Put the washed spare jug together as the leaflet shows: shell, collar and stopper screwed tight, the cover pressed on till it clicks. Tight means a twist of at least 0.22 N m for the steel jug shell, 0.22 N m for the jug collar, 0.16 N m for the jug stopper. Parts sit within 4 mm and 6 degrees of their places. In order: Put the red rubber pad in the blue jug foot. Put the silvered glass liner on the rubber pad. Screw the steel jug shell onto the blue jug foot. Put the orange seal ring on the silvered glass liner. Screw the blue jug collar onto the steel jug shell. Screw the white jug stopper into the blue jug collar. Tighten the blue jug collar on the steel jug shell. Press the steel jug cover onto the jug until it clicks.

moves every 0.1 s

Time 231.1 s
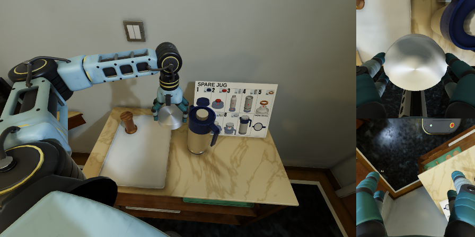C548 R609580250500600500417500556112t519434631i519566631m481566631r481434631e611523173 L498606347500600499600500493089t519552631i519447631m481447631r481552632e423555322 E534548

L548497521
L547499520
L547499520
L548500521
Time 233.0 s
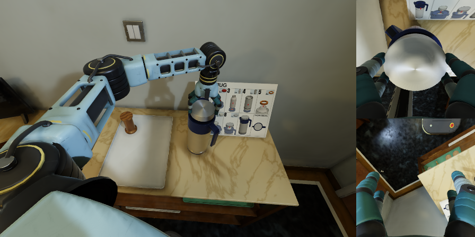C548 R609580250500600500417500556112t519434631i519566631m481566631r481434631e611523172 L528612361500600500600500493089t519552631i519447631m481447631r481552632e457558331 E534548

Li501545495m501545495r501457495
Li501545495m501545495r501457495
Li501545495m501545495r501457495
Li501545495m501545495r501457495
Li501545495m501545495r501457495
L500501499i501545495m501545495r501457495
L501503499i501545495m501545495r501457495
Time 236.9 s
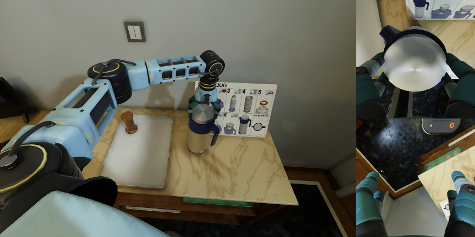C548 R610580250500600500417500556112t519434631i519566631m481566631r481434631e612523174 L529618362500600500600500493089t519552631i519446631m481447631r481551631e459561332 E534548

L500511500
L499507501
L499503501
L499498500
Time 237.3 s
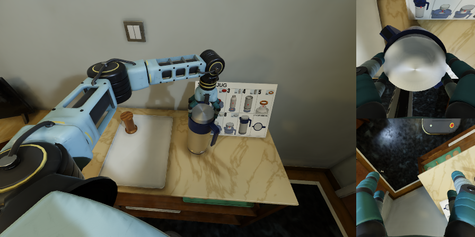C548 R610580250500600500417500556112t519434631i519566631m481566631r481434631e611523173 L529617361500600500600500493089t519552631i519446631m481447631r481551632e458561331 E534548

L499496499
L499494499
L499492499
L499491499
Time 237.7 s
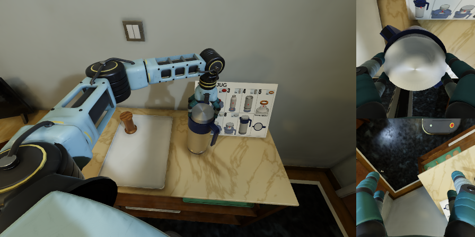C549 R609580249500600500417500556112t519434631i519566631m481566631r481434631e611523172 L528617360500600499600500493089t519552631i519447631m481447631r481551632e457560330 E534548

hold
hold
hold
hold
hold
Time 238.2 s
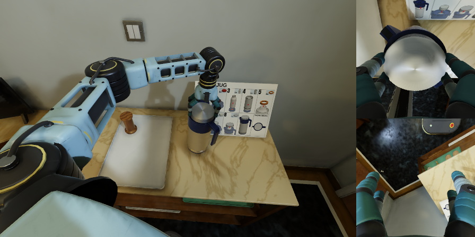C548 R609580249500600500417500556112t519434631i519566631m481566631r481434631e611523172 L528616360500600500600500493089t519552631i519447631m481447631r481551632e457560330 E534548

L499498499
L499500498
L499502498
L499502498
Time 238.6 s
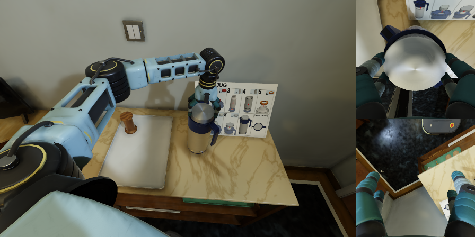C548 R609580249500600500417500556112t519434631i519566631m481566631r481434631e611523172 L528617360500600500600500493089t519552631i519447631m481447631r481551632e457560330 E534548

L499501499
hold
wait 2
L498499499t500486501i500523501m500523501r500477500
Lt499500500i500500501m500499500r500499500
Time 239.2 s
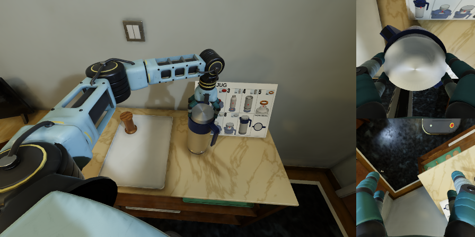C548 R609580249500600500417500556112t519434631i519566631m481566631r481434631e611523172 L528617361500600500600500493090t519552631i519446631m481446631r481552631e457560330 E534548

Lt500502500i500498500m500498500r500502500
Lt500504500i500496500m500496500r500504500
L499499499t500510500i500491500m500491500r500510500
Lt500515499i500484497m500486498r500517498
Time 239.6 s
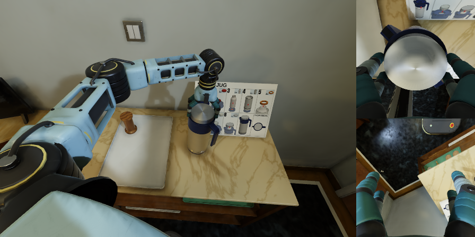C548 R609580249500600500417500556112t519434631i519566631m481566631r481434631e611523172 L528617361500600500600500493101t519558631i519441631m481441631r481557631e457560331 E534548

Li500490499m500490499r500512499
Lt500505499i500496499m500495499r500506499
hold
Lt500499500r500499500
Lt500499500
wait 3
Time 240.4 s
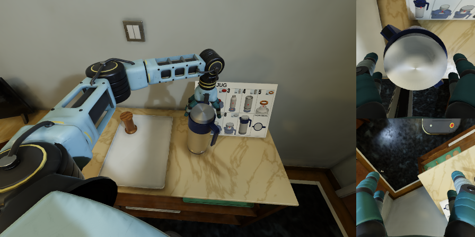C548 R609580250500600500417500556112t519434631i519566631m481566631r481434631e611523172 L528617361500600500600500493112t519568630i519432630m481432630r481568630e457560331 E534548

L499494499
L498488499
L498479499
L498472499
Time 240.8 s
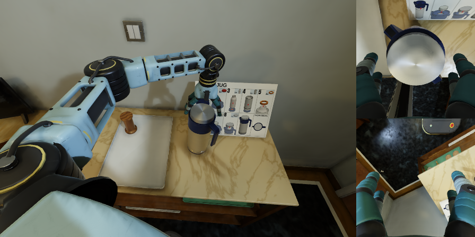C548 R609580250500600500417500556112t519434631i519566631m481566631r481434631e611523172 L528613361500600500600500493112t519568630i519432630m481432630r481568630e457559331 E534548

L495465496e497484501
L490461492e491482501
L480467485
L471477478
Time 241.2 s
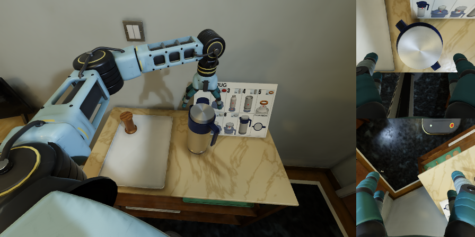C548 R609580249500600500417500556112t519434631i519566631m481566631r481434631e611523172 L524601358500600500600500493112t519568630i519432630m481432630r481568630e453554331 E534548

L464486473
L460491470
L459494469
L460496469
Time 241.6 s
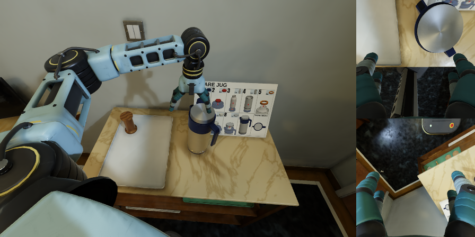C548 R609580250500600500417500556112t519434631i519566631m481566631r481434631e611523172 L512598348501600501600499493112t519568630i519432630m481432630r481568630e439553329 E534548

L461497469
L462497469
L465497472
L469498476
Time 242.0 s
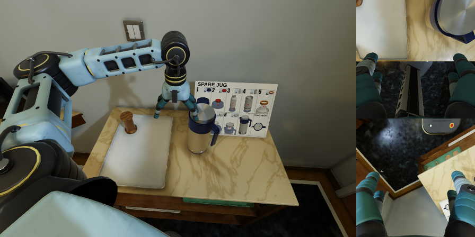C548 R609580250500600500417500556112t519434631i519566631m481566631r481434631e611523173 L500597339501600501600499493112t519568630i519432630m481432630r481568630e426553324 E534548

L476498481
L482498486
L489499491
hold
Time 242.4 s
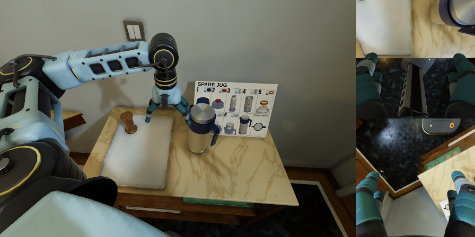C548 R609580250500600500417500556112t519434631i519566631m481566631r481434631e611523173 L494596334500600500600500493112t519568630i519432630m481432630r481568630e420553320 E534548

hold
hold
hold
hold
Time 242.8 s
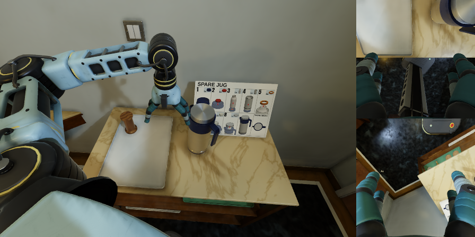C548 R609580250500600500417500556112t519434631i519566631m481566631r481434631e611523173 L494597334500600500600500493112t519568630i519432630m481432630r481568630e419553320 E534548

hold
hold
hold
hold
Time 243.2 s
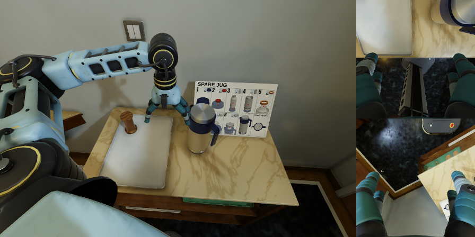C548 R609580250500600500417500556112t519434631i519566631m481566631r481434631e611523173 L494596334500600500600500493112t519568630i519432630m481432630r481568630e419553320 E534548

done
